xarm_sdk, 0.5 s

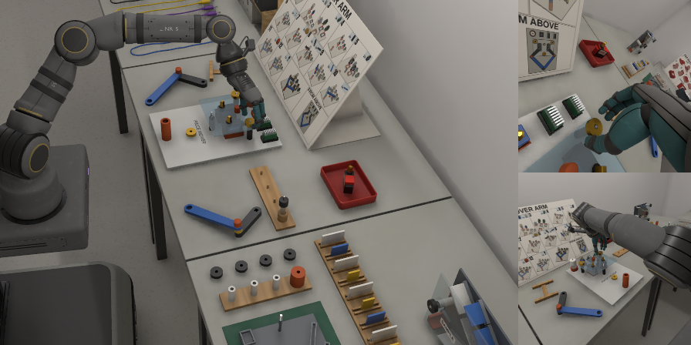R 575 64 73, 1 0 -100, 44 -90 1, 36, tips 13 15 104, 18 64 106, 3 63 105. Camera 353 -1159 1134, 14 69 -71, 99 -16 4
arm.set_servo_cartesian([574.5, 64.4, 73.4, 179.6, -0.3, 26.1])
arm.set_gripper_position(381)
arm.move_thumb(12.8, 14.9, 104.4)
arm.move_index(17.6, 64.0, 105.5)
arm.move_middle(2.9, 63.2, 104.9)

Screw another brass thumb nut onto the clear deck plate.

arm.set_servo_cartesian([575.3, 65.4, 78.3, 179.8, -0.1, 69.2])
arm.set_gripper_position(382)
arm.move_thumb(12.6, 14.8, 104.4)
arm.move_index(17.5, 64.5, 105.5)
arm.move_middle(3.0, 62.8, 104.9)
